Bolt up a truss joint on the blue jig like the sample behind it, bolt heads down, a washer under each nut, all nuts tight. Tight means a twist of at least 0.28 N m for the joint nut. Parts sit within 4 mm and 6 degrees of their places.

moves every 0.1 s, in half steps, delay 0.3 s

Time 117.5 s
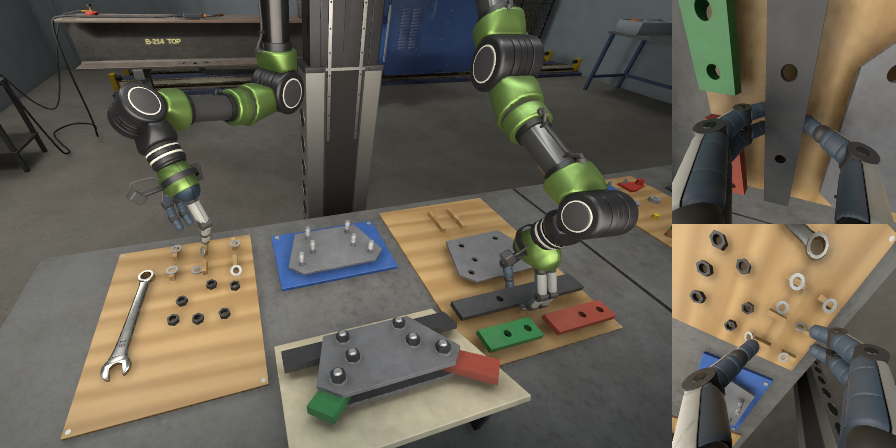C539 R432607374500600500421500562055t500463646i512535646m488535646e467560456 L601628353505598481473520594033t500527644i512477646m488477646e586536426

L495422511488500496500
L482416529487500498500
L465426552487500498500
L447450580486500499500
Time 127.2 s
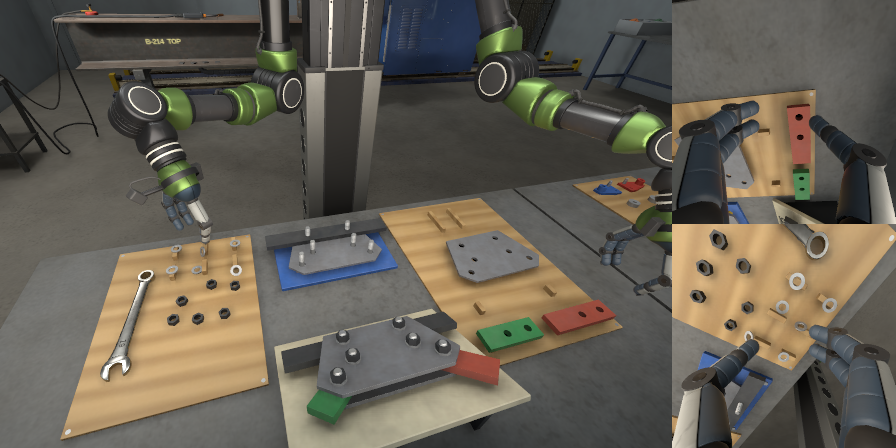C539 R432607374500600500421500562055t500463646i512535646m488535646e467560456 L647608352499600502513502401055t500537646i512465647m488465647e599545443

hold
hold
hold
hold
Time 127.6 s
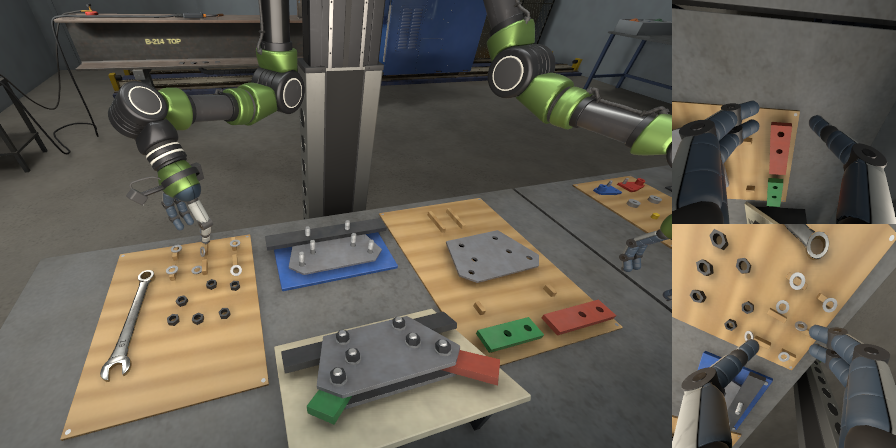C539 R432607374500600500421500562055t500463646i512535646m488535646e467560456 L654608350500600501526501404055t500537646i512465647m488465647e604541439

hold
L497498500
hold
hold
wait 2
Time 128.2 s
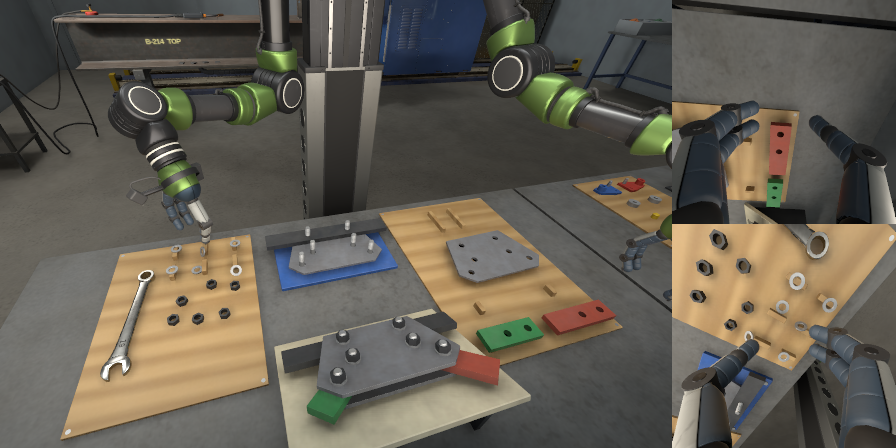C539 R432607374500600500421500562055t500463646i512535646m488535646e467560456 L654608349500600501526501404055t500537646i512465647m488465647e604541439

B500496500
B500485500
B500470500
B499458499
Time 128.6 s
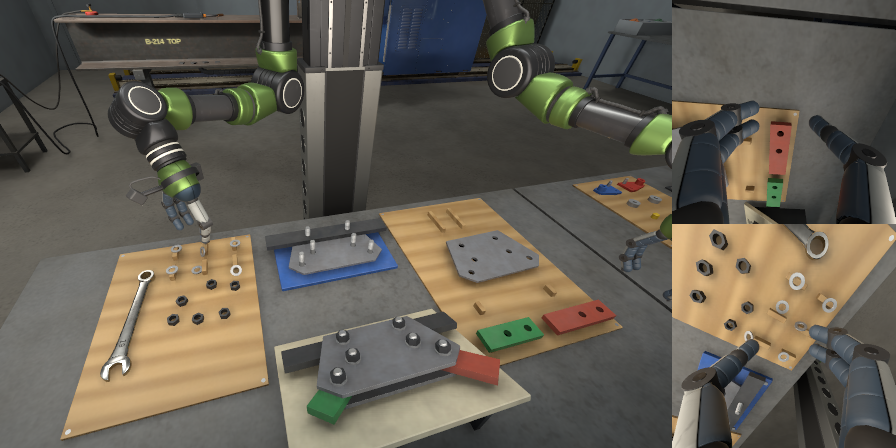C539 R432607374500600500421500562055t500463646i512535646m488535646e467560456 L654608349500600501526501404055t500537646i512465647m488465647e604541439

B499451499
B499451499
B500457500
L509502504 B500470500
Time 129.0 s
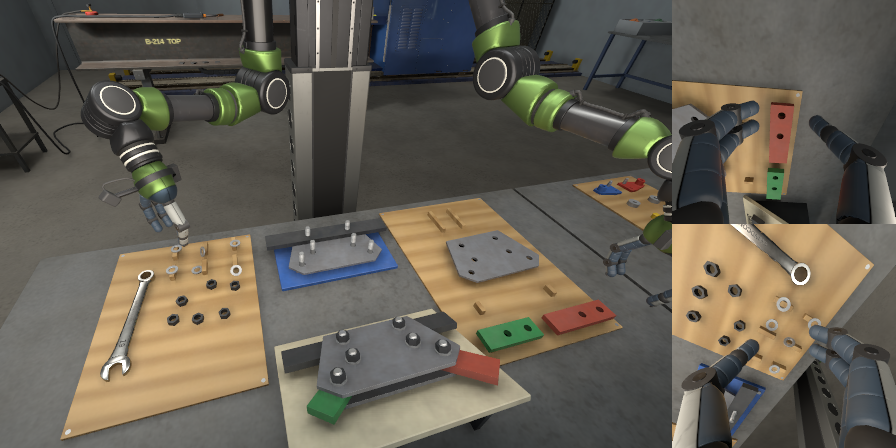C539 R419606370499600500422500562055t500463646i512535646m488535646e456560452 L641608345500600501526501404055t500537646i512465647m488465647e592541436

L515504506499498502500 B500486500
hold
hold
L502500504
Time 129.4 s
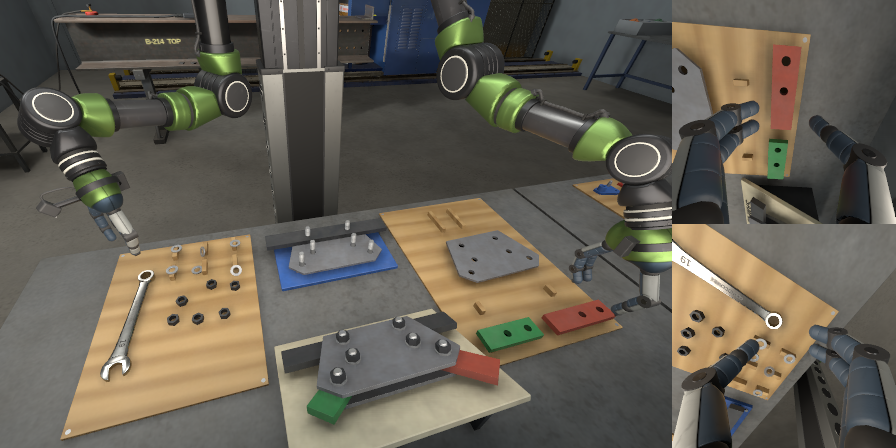C539 R400607365501600500422500562055t500463646i512535646m488535646e437560448 L622607340501600501526501403055t500537646i512465647m488465647e574540430

hold
hold
hold
hold
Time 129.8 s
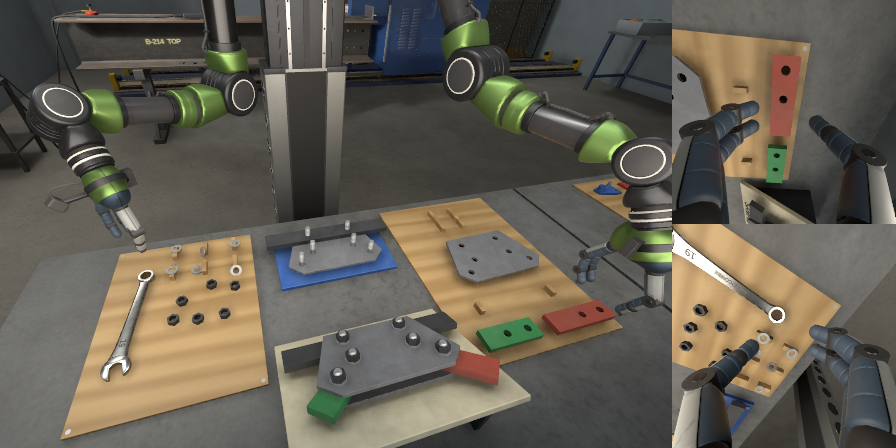C539 R404606366499600500422500562055t500463646i512535646m488535646e438560447 L626608341500600501527501404055t500537646i512465647m488465647e575541430

hold
hold
L505516504
L506532502
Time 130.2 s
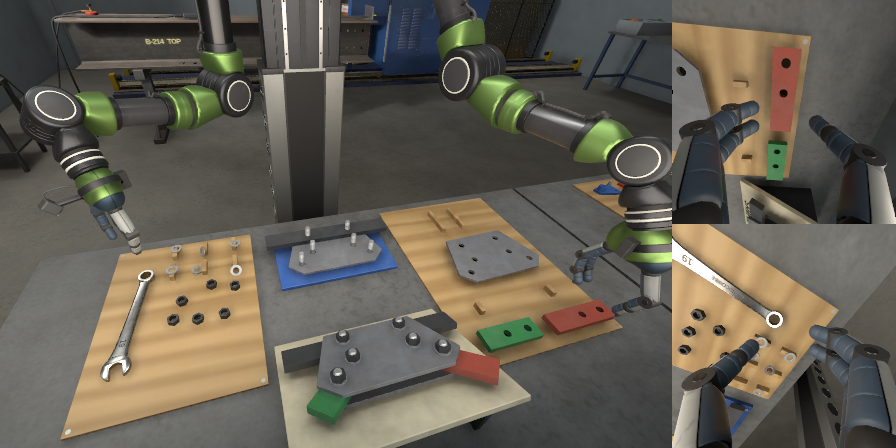C539 R402607366500600500422500562055t500463646i512535646m488535646e437560447 L624608341500600501527501404055t500537646i512465647m488465647e574541430

L506544502
L506546502
L505534504
L503518502
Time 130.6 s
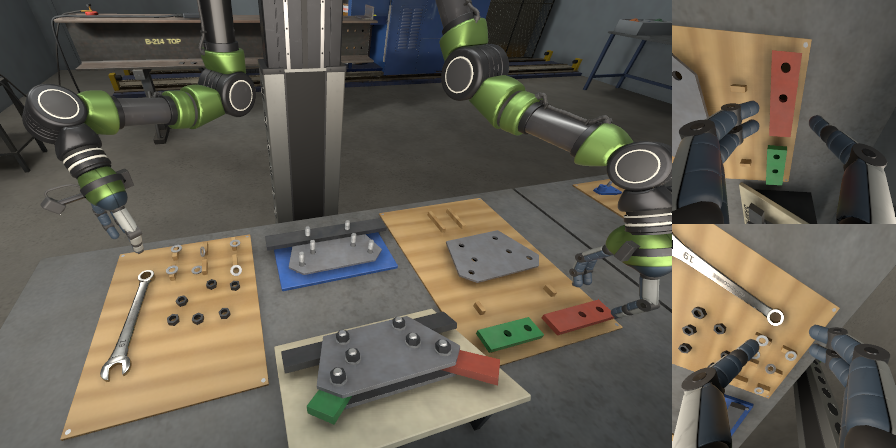C539 R402607366500600500422500562055t500463646i512535646m488535646e438560447 L625612341500600501527501404055t500537646i512465647m488465647e575540429

hold
hold
hold
hold
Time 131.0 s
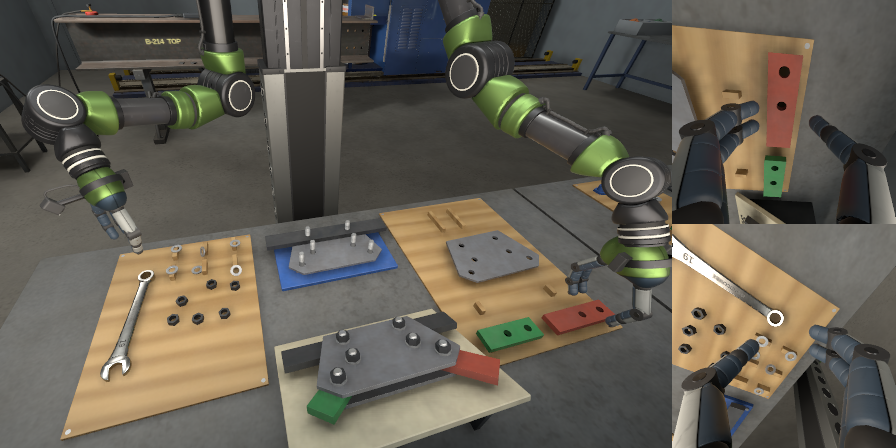C539 R402607366500600500422500562055t500463646i512535646m488535646e438560447 L626616341500600501527501404055t500537646i512465647m488465647e576539428

hold
L499498502499500502500
hold
L499498502
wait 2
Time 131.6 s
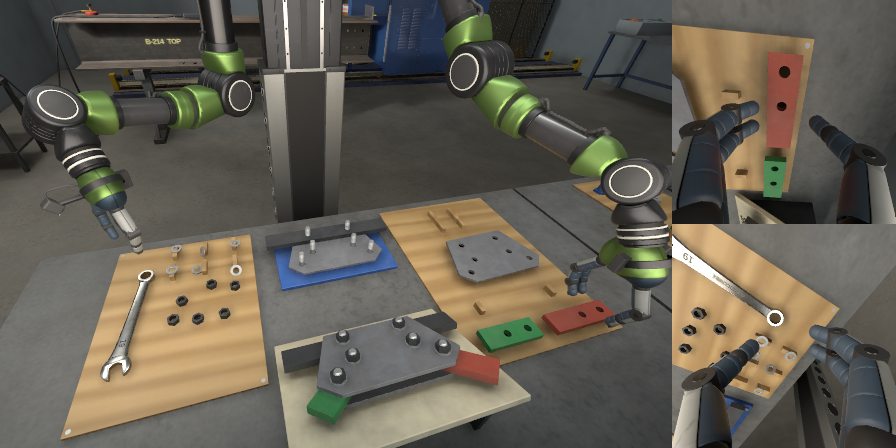C539 R402607366500600500422500562055t500463646i512535646m488535646e438560447 L626617341500600500527501404055t500537646i512465647m488465647e576538428

L493516503
L491532506500500497500
L490544507
L493544507
L496538505
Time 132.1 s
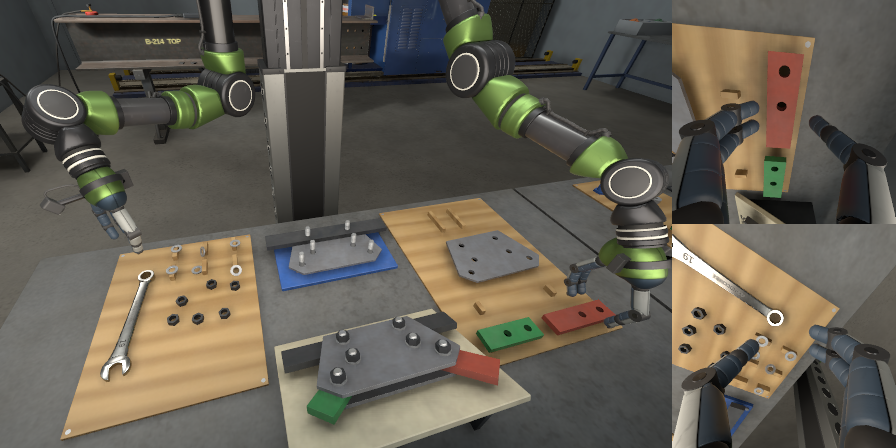C539 R402607366500600500422500562055t500463646i512535646m488535646e438560447 L625618341499600500527501404055t500537646i512465647m488465647e576538428

L499530504
L500518503
hold
hold
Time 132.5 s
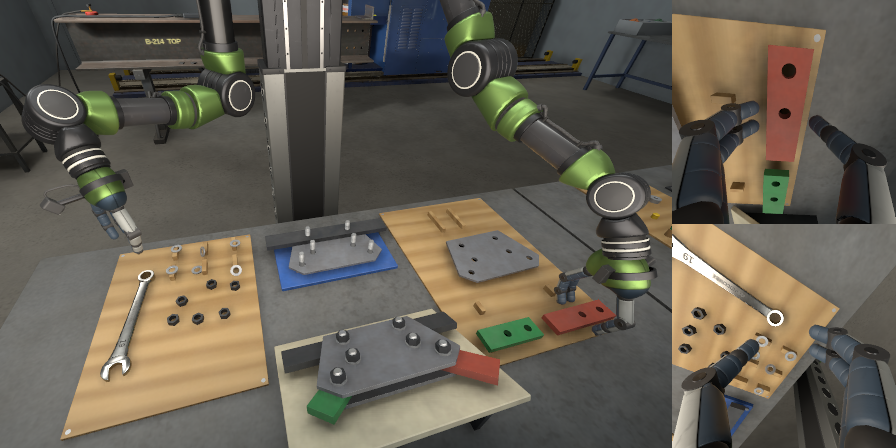C539 R402607366500600500422500562055t500463646i512535646m488535646e438560447 L624625341500600500527500404055t500537646i512465647m488465647e577537427

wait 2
Lt500496500i500504500m500504500
Lt500495500i500505500m500505500
Lt500495500i500505500m500505500
Lt500495500i500505500m500505500
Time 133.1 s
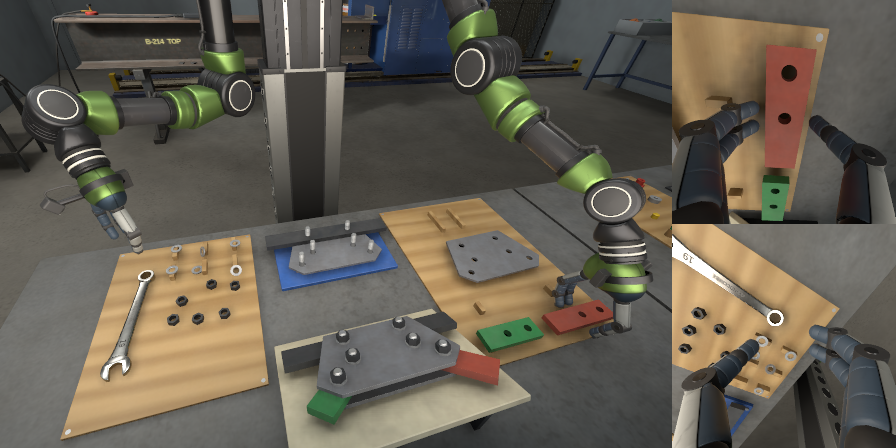C539 R402607366500600500422500562055t500463646i512535646m488535646e438560447 L625627341501600500527500404055t500537646i512465647m488465647e578536425

Lt500495500i500506500m500505500
Lt500494500i500506500m500505500
Lt500494500i500506500m500505500
Lt500499500i500501500m500502500
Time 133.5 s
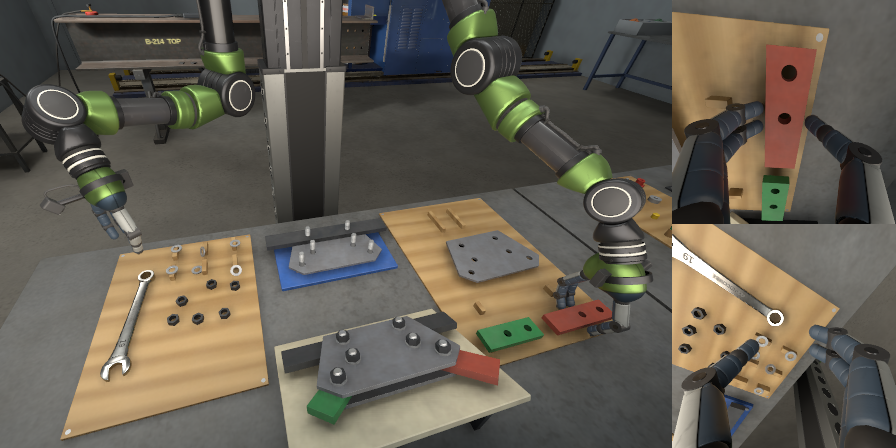C539 R402607366500600500422500562055t500463646i512535646m488535646e438560447 L625627341501600500527500404044t500531646i512470647m488470647e578536425

Lt500482493i500515495m500514496
Lt500465482i500529488m500528489
Lt500454471i500538481m500537482
Lt500456472m500537482
Lt500457474i500539481m500538482
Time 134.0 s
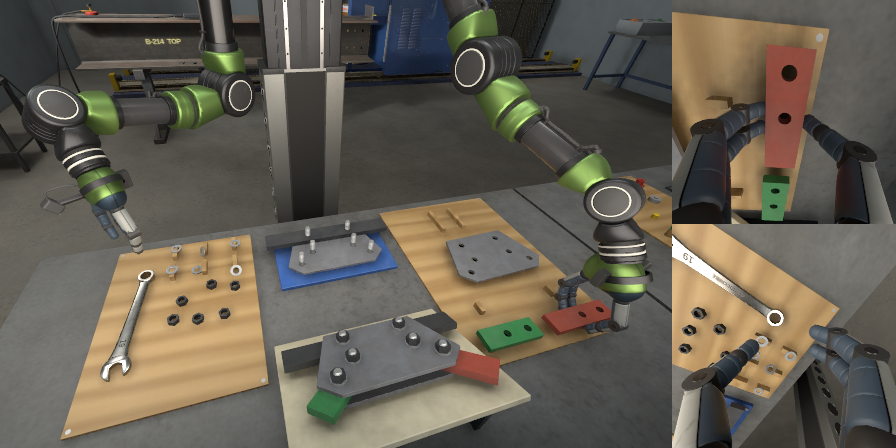C539 R402607366500600500422500562055t500463646i512535646m488535646e438560447 L625627341501600500527500404036t500527646i512474647m488474647e578536425

L498488503t500458474
L498480503
L499466502
L499454502
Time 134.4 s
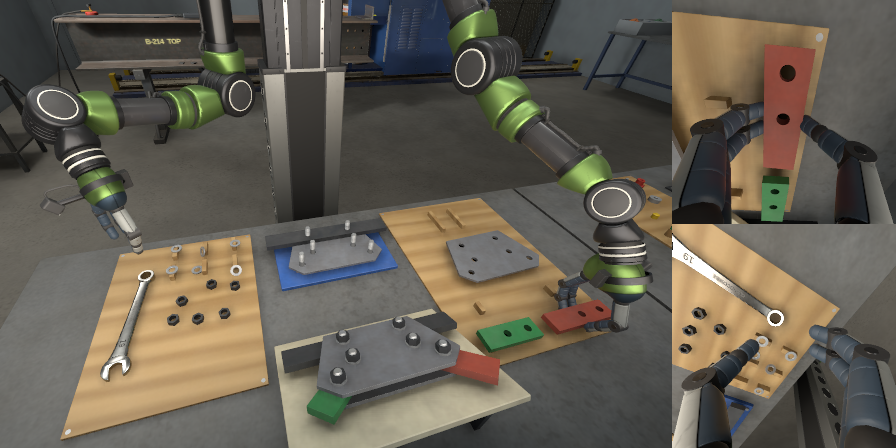C539 R402607366500600500422500562055t500463646i512535646m488535646e438560447 L625627341500600500527500404033t500524644i512474647m488474646e577536426

L496434505
L489420512
L472428536
L453446565
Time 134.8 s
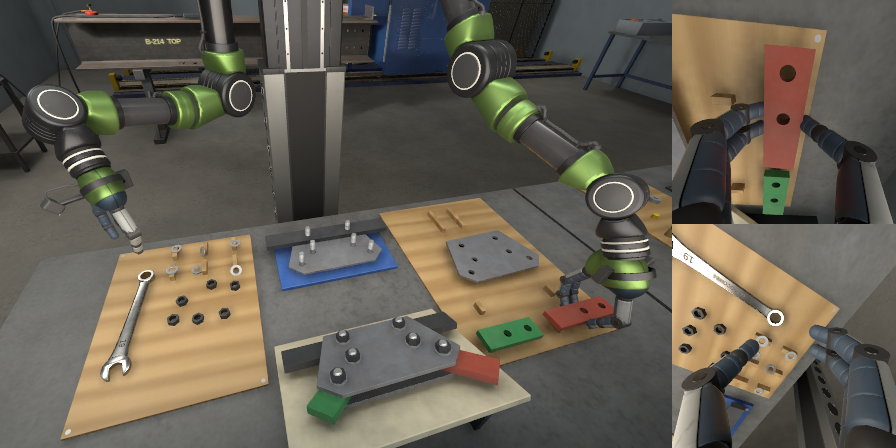C539 R402607366500600500422500562055t500463646i512535646m488535646e438560447 L625622341501600500527500404033t500524644i512474647m488474646e576539429

L437468590
L429480602
L425490608
L422496609
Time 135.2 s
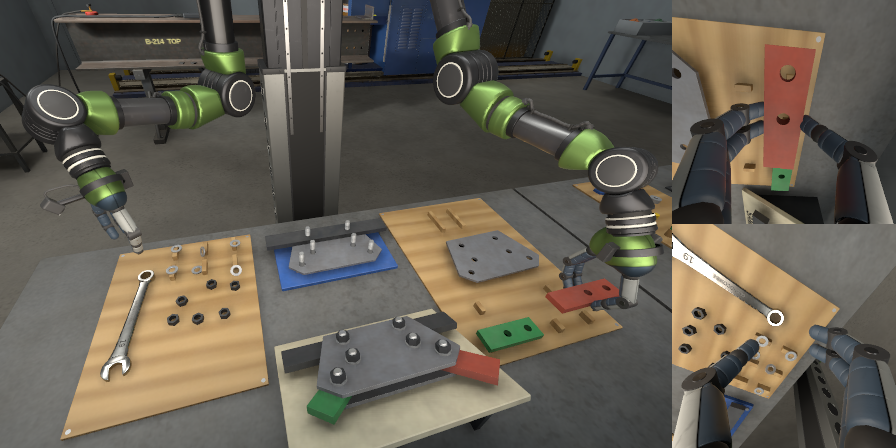C539 R402607366500600500422500562055t500463646i512535646m488535646e438560447 L621613345501600500527500404033t500524644i512474647m488474646e571545436

L425500608
L425500608
L425498608
L428496603
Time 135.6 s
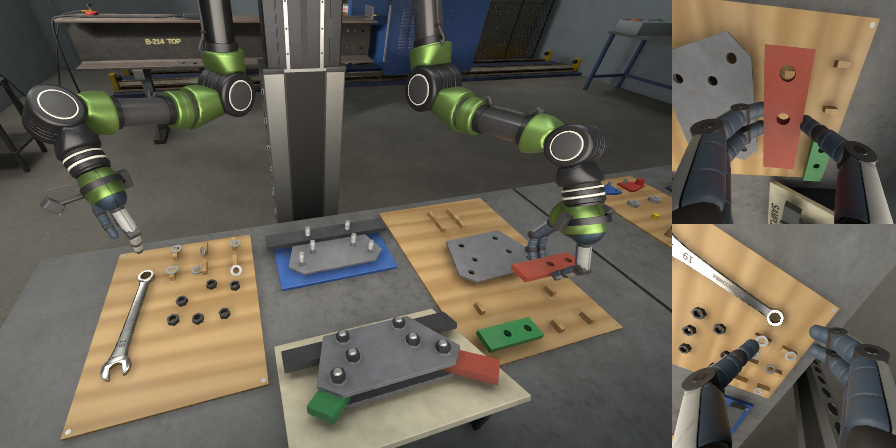C539 R402607366500600500422500562055t500463646i512535646m488535646e438560447 L608612364501600500527500404033t500524644i512474647m488474646e557557457

L448496576
L470496545
L489496519
hold
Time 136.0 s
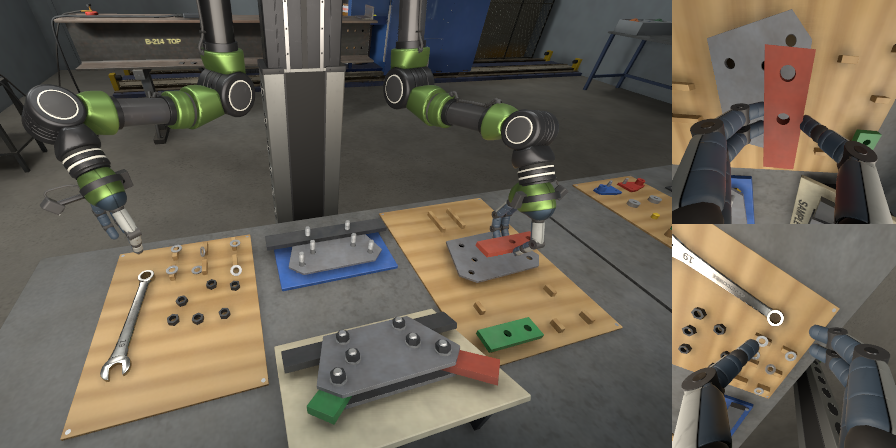C539 R402607366500600500422500562055t500463646i512535646m488535646e438560447 L597612380501600500527500404033t500524644i512474647m488474646e547560473

Lt500458475m500539481
hold
hold
hold
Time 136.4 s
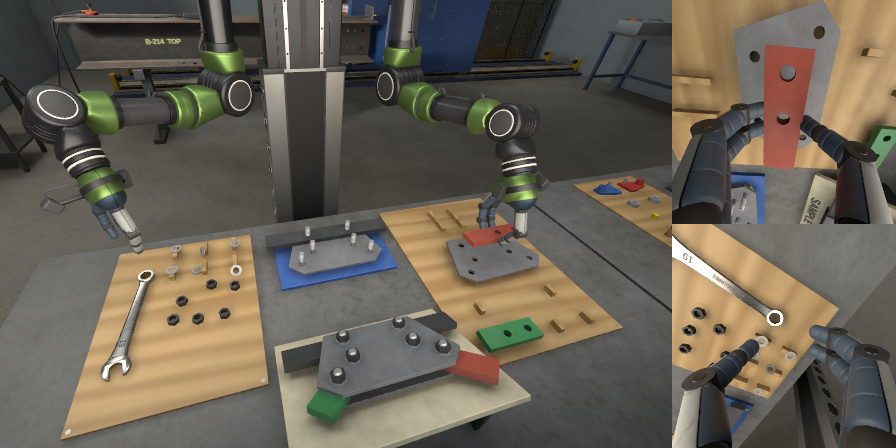C539 R402607366500600500422500562055t500463646i512535646m488535646e438560447 L594612384501600500527500404033t500524644i512474647m488474646e546560475

L499496504
hold
hold
hold
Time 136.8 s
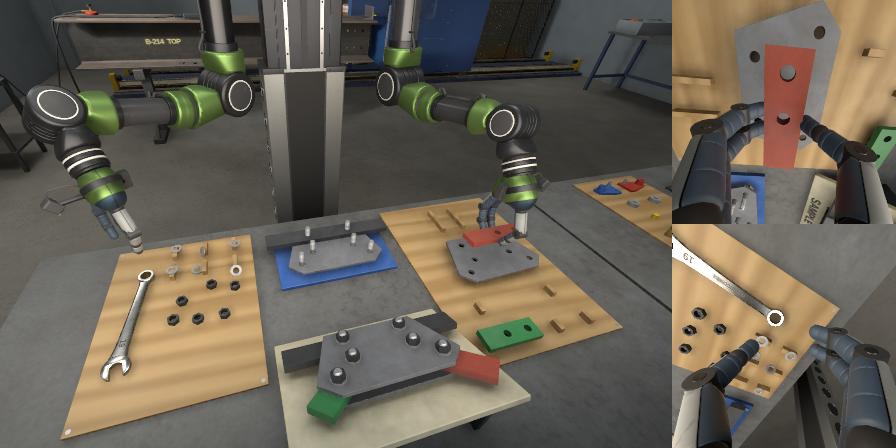C539 R402607366500600500422500562055t500463646i512535646m488535646e438560447 L594612384501600500527500404033t500524644i512474647m488474646e546560475

B499497500
B498490500
B495480500
B493470500
L489492502 B491461500
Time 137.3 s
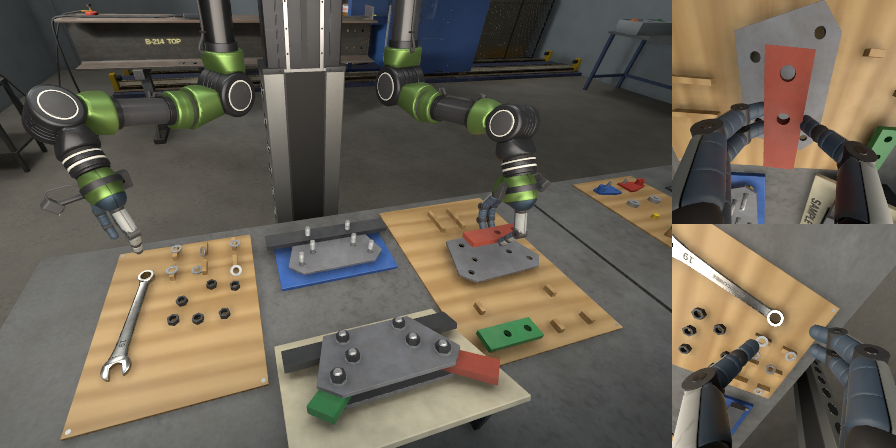C539 R402607366500600500422500562055t500463646i512535646m488535646e436560447 L594612384500600500527500404033t500524644i512474647m488474646e544560475

B489453499
B487446499
B486441500
B485439500
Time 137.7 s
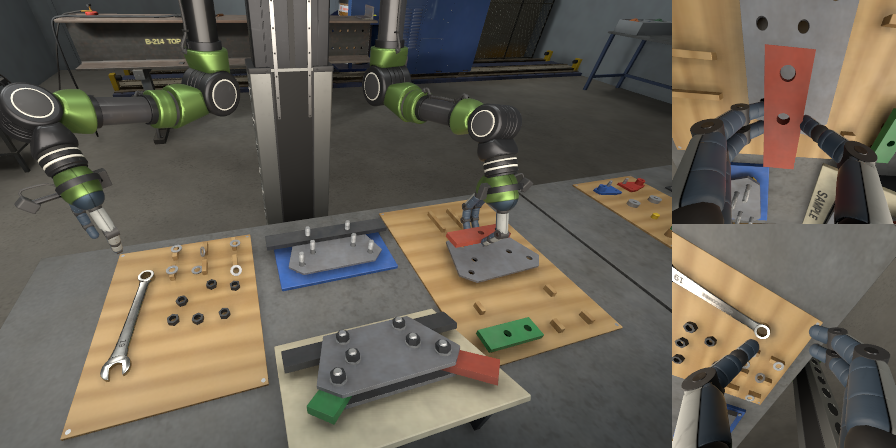C539 R390606365499600500422500562055t500463646i512535646m488535646e425560446 L582612383500600500527500404033t500524644i512474647m488474646e533560475

B484438500
B485438500
B486441500
B487445499
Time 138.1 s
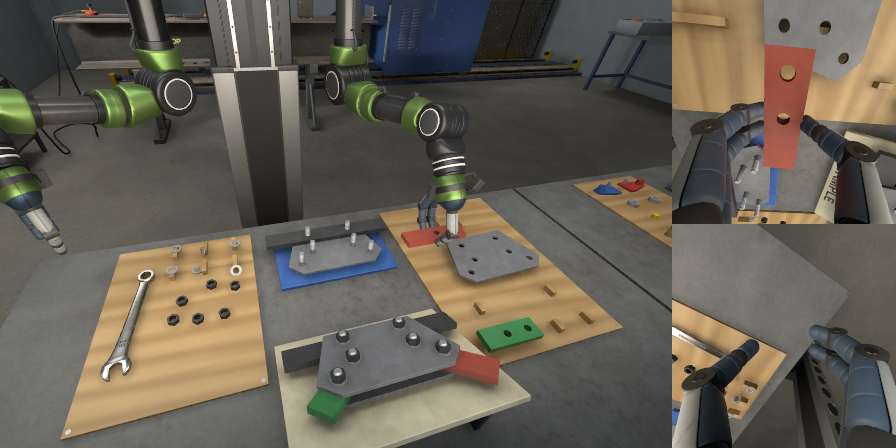C539 R364607364500600500422500562055t500463646i512535646m488535646e399560445 L556612382501600500527500404033t500524644i512474647m488474646e507560474

Lt500459476i500540480m500539480 B488451499
B490458500
B492467500
B494477500
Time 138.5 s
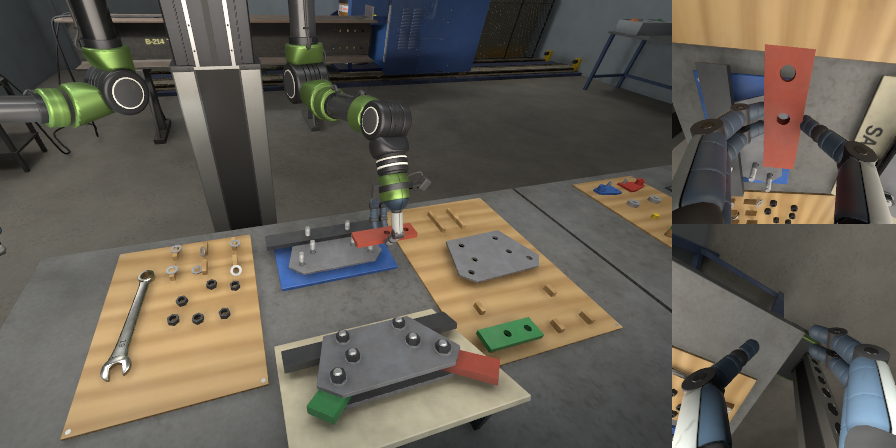C539 R336607363500600500422500562055t500463646i512535646m488535646e372560444 L528612381501600500527500404033t500524644i512474647m488474646e481560472

B497488500
hold
hold
hold
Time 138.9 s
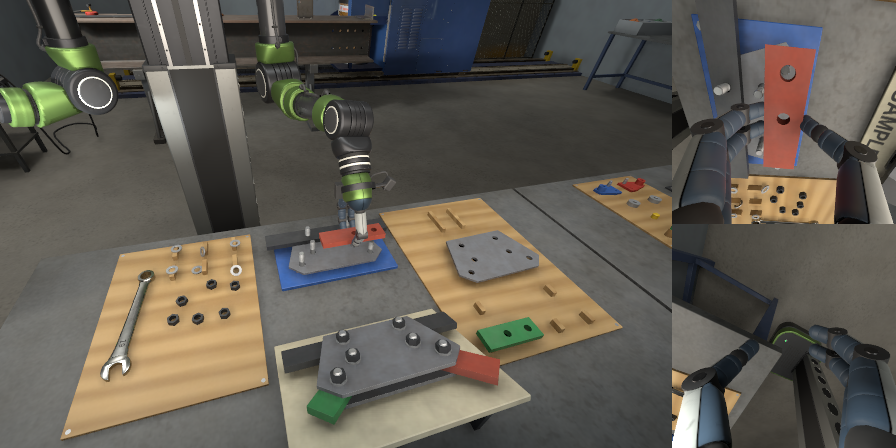C539 R321607362500600500422500562055t500463646i512535646m488535646e357560444 L513612380501600500527500404033t500524644i512474646m488474646e465560471

hold
hold
L496494502500516500500
L500494503500532500500
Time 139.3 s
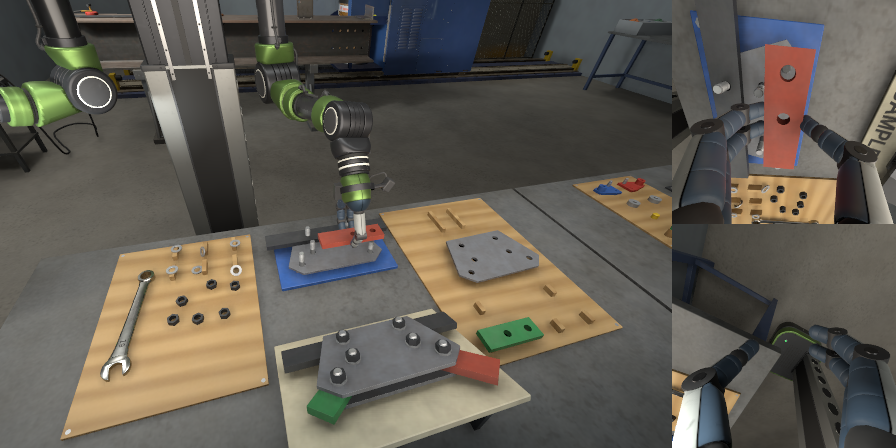C539 R321607362500600500422500562055t500463646i512535646m488535646e356560443 L513612380500600500527500404033t500524644i512474646m488474646e464560471

L505496504500546500500
L508496503500550500500
L509496504499552502500
L508494503499552502500
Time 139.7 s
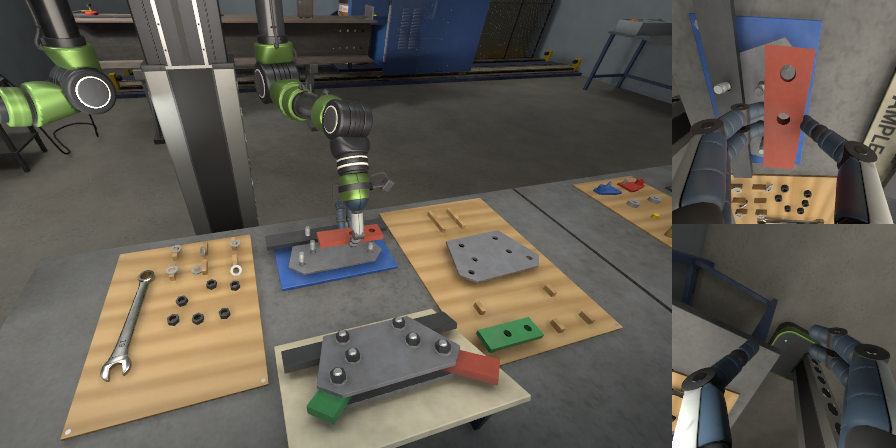C539 R320607362500600500422500562055t500463646i512535646m488535646e356560443 L512612380501600501517500401033t500524644i512474646m488474646e465560471

L505494504497552500500
L505496504500552500500
L505494504500552500500
L508494503500552500500
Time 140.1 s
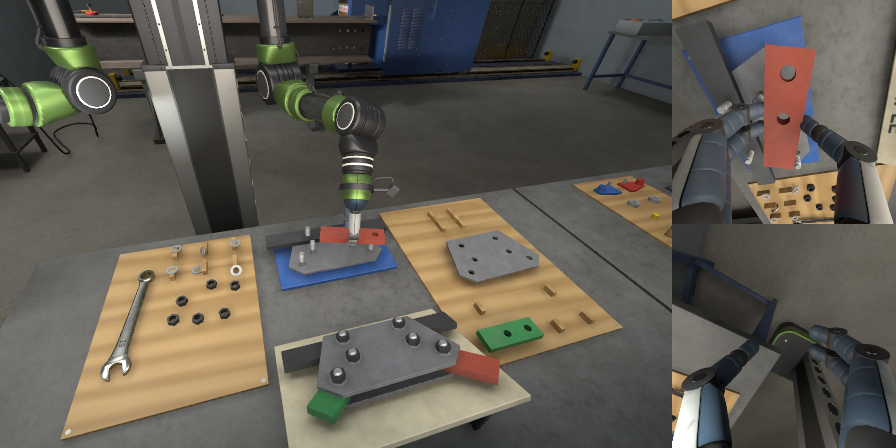C539 R321607362500600500422500562055t500463646i512535646m488535646e356560443 L514612380500600500489500401033t500524644i512474646m488474646e467560468

L506494502500552500500
L506494502500554500500
L506494502499554502500
L505494504499552502500
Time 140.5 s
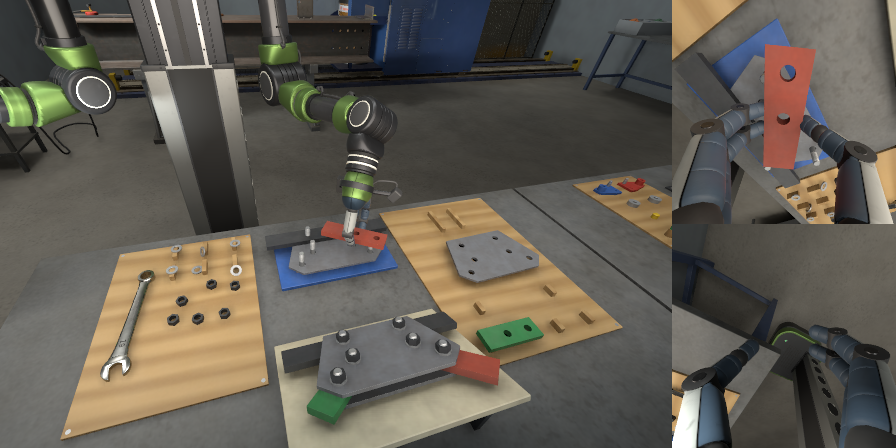C539 R320607362500600500422500562055t500463646i512535646m488535646e356560443 L515612381501600500465500406033t500524644i512474646m488474646e469560466

L506494505499552502500
L506496505500552500500
L506496505498552499500t500459477
L505496504498552496500
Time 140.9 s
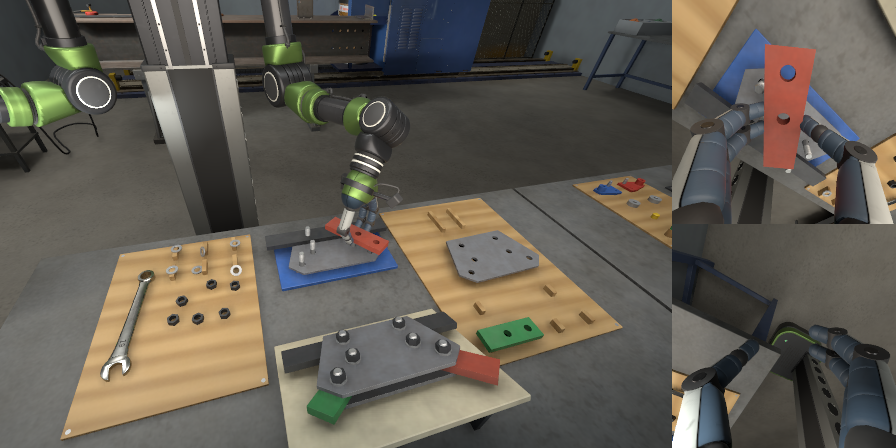C539 R320607362500600500422500562055t500463646i512535646m488535646e356560443 L516612381500600500439500421033t500524644i512474646m488474646e472559462

L505494504493550493500
L505494504491550489500
L504496505489550487500
L504496505489550487500
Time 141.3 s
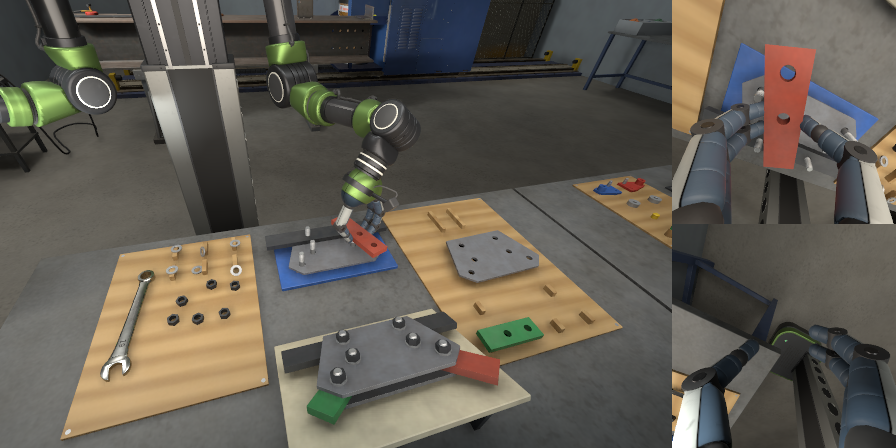C539 R320607362500600500422500562055t500463646i512535646m488535646e356560443 L517612381501600498417500444033t500524644i512474646m488474646e476558458

L502496504491550486500
L504496505492548484500
L504496505492548484500
L504496505493548483500
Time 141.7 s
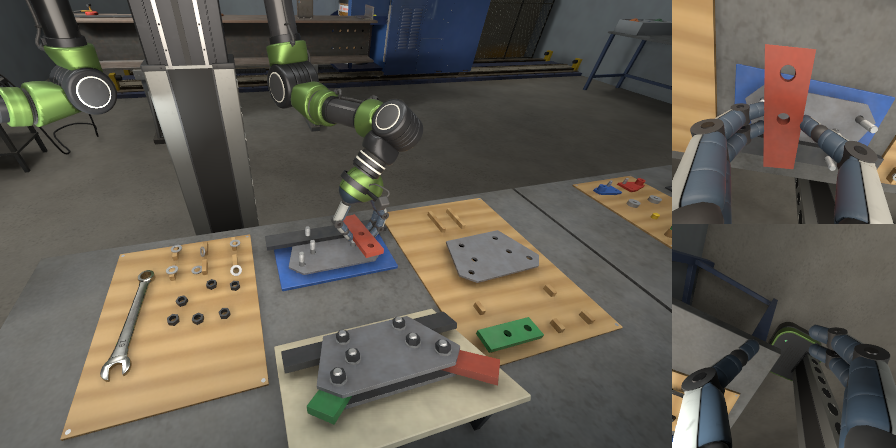C539 R320607362500600500422500562055t500463646i512535646m488535646e356560443 L518612381506600492406503466033t500524644i512474646m488474646e476558458

L503496507493548483500
L503496507494548481500
L503496507492548480500
L504494505492548480500
